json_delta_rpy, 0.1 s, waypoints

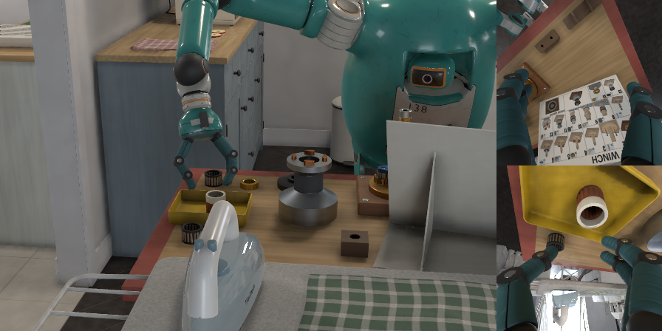R 475 -560 89, 49 15 -86, -29 96 0, 58, tips 0 -38 146, 12 37 146, -12 37 147. L 479 151 303, 0 0 -100, 75 67 0, 126, tips 0 75 145, 12 -74 147, -12 -74 147. Camera 1777 -532 610, -93 4 -35, 4 100 0

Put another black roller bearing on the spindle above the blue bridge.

{"right": {"position": {"x": 41.9, "y": -17.7, "z": -3.5}, "rotation": {"roll": -0.2, "pitch": -0.1, "yaw": 0.0}, "thumb": {"thumb_x": 0.0, "thumb_y": -0.2, "thumb_z": 0.0}, "index": {"index_x": 0.0, "index_y": 0.1, "index_z": -0.1}, "middle": {"middle_x": 0.0, "middle_y": 0.4, "middle_z": 0.0}}, "left": {"position": {"x": 0.0, "y": 0.2, "z": 0.6}, "rotation": {"roll": -0.2, "pitch": -0.7, "yaw": 0.0}}}
